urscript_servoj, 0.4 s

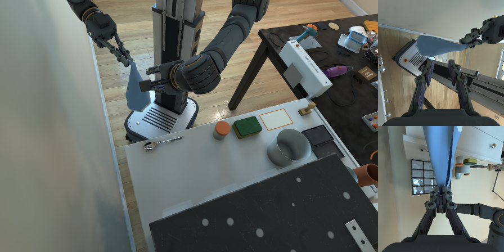R joints -39 -6 110 71 -68 -103, 280 7 980, 32 89 -33, -94 34 0, 3. L joints -12 13 107 57 -105 157, 305 120 978, -25 -66 -71, -47 -56 68, 35. Torso joints 912. Camera 655 334 1450, -48 -10 -87, -42 90 13
servoj([-0.6741, -0.0987, 1.9281, 1.2461, -1.1819, -1.7900]) # right
rq_move(248) # right
servoj([-0.2141, 0.2297, 1.8691, 0.9945, -1.8323, 2.7447]) # left
rq_move(170) # left
set_torso([0.912])

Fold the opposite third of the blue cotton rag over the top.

rq_move(244) # right
